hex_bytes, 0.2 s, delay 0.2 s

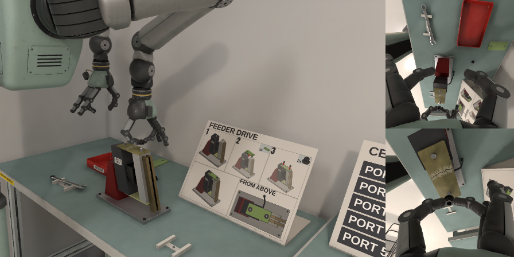R -143 367 1061, 1 100 0, 82 0 57, 14, tips 0 -17 129, 23 79 145, 0 14 131, -23 78 145. L -312 311 1241, 1 100 0, 65 0 76, 53, tips 0 36 133, 23 -103 129, 0 -35 135, -23 -103 129. Base. Camera 598, 2 28 96, 100 -6 0

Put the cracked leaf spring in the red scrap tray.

7B680B7D88027FC891FFF8008008008008008008008008008008008007B47EE7F880080080088C80081281A8008008008007ED819800800800800800800
